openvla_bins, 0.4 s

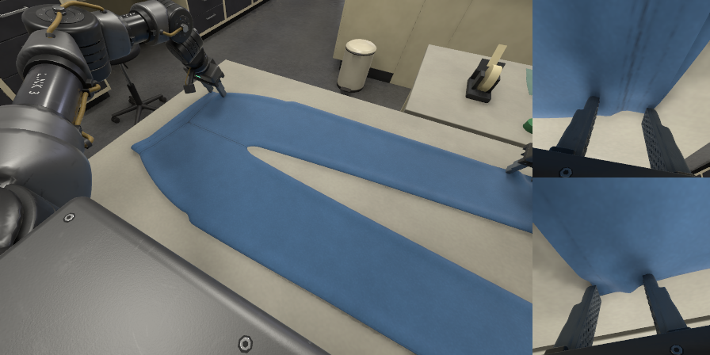R 650 -11 616, 22 27 94, -86 -40 31, 45. L -171 -298 840, 21 26 94, -86 -40 30, 45. Base. Head 30 52. Camera 495, 0 -62 -79

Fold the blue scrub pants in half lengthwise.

125 127 129 127 129 128 80 131 129 127 127 128 128 80 128 128 128 128 128
